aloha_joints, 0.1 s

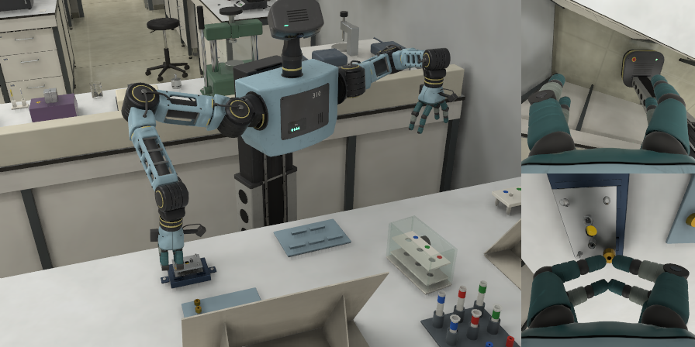R joints 49 122 -80 115 -90 61 -161, 227 -571 52, -5 -12 -99, 93 -37 0, 6, tips 19 -10 109, 19 12 109, -19 7 109, -19 -7 109. L joints 97 109 -77 134 -78 106 -64, 278 403 211, 0 0 -100, 0 -100 0, 112, tips 19 66 131, 19 -66 131, -19 -66 131, -19 66 131. Torso joints 755. Base. Camera 1361 -1053 988, -72 50 -48, 59 81 -4
[1.696, 1.911, -1.340, 2.336, -1.355, 1.851, -1.120, 1.00, 0.019, 0.066, 0.131, 0.019, -0.066, 0.131, -0.019, -0.066, 0.131, -0.019, 0.066, 0.131, 0.858, 2.124, -1.396, 2.014, -1.565, 1.061, -2.809, 0.05, 0.019, -0.010, 0.109, 0.019, 0.012, 0.109, -0.019, 0.007, 0.109, -0.019, -0.007, 0.109, 0.755, 0.000, 0.000, 0.000]

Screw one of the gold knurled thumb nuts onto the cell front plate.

[1.696, 1.911, -1.339, 2.336, -1.355, 1.851, -1.120, 1.00, 0.019, 0.066, 0.131, 0.019, -0.066, 0.131, -0.019, -0.066, 0.131, -0.019, 0.066, 0.131, 0.859, 2.117, -1.394, 2.006, -1.554, 1.086, -2.651, 0.00, 0.019, -0.007, 0.107, 0.019, 0.008, 0.106, -0.019, 0.005, 0.106, -0.019, -0.005, 0.106, 0.755, 0.000, 0.000, 0.000]
